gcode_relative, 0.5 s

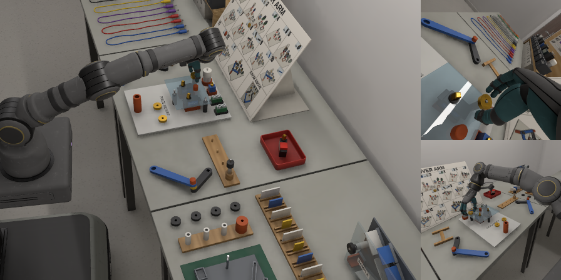R 565 177 64, 0 0 -100, -13 99 0, 36, tips 12 15 105, 18 64 105, 3 64 105. Camera 353 -1159 1134, 14 69 -71, 99 -16 4

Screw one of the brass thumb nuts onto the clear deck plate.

G91 G1 X0.2 Y0.6 Z-0.1 A0.0 B0.0 C0.0 S25.5
M100 (thumb) 0.1 5.9 0.0
M100 (index) 0.0 -5.0 0.0
M100 (middle) 0.0 -5.3 0.0
